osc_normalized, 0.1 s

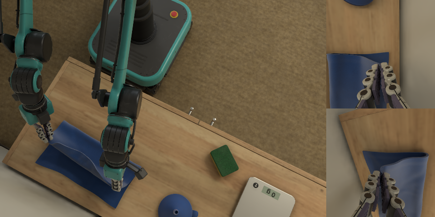R 795 132 106, 40 15 -91, -87 38 -32, 4. L 826 413 106, 40 11 -91, 89 17 42, 2. Camera 809 567 1219, -23 -12 -96, -46 89 0

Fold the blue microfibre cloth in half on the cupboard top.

[0.052, -0.008, -0.082, 0.060, -0.024, -0.084, 1.00, 0.062, -0.002, -0.080, -0.034, -0.064, 0.086, 0.91]
